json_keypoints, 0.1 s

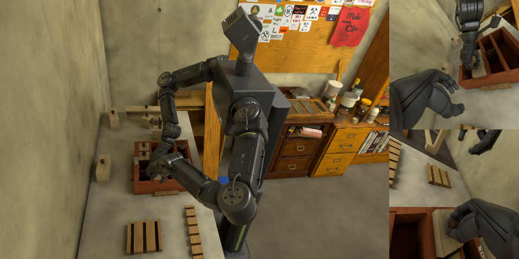R 371 -2 116, 0 -4 -100, 71 70 -2, 8, tips 12 28 104, 20 48 104, 5 49 105, -8 36 47, -18 35 43. L 384 159 229, 0 0 -100, -53 85 -1, 30, tips 12 -18 104, 20 -60 105, 5 -61 105, -9 -34 56, -18 -33 50. Base. Camera 430 903 1068, -18 -77 -61, -98 16 9
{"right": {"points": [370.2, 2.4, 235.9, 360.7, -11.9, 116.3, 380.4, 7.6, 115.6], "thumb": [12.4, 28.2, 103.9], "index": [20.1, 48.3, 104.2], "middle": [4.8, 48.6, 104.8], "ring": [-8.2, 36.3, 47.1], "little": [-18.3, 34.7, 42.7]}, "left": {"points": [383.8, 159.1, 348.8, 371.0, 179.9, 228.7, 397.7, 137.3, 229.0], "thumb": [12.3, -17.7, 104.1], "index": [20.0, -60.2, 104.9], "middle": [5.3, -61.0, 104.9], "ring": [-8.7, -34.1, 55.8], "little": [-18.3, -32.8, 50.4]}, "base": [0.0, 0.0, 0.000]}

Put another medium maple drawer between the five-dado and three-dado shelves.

{"right": {"points": [370.6, 2.1, 218.3, 364.1, -9.4, 98.6, 378.3, 4.7, 98.2], "thumb": [12.4, 32.2, 102.9], "index": [19.1, 46.3, 103.2], "middle": [4.8, 46.6, 103.8], "ring": [-8.3, 35.6, 46.7], "little": [-17.7, 33.9, 43.4]}, "left": {"points": [383.9, 159.0, 348.8, 371.1, 179.9, 228.7, 397.7, 137.3, 228.9], "thumb": [12.2, -17.5, 104.1], "index": [19.9, -60.3, 104.9], "middle": [5.2, -61.1, 104.8], "ring": [-8.7, -34.1, 56.1], "little": [-18.1, -32.8, 50.4]}, "base": [0.0, 0.1, 0.000]}
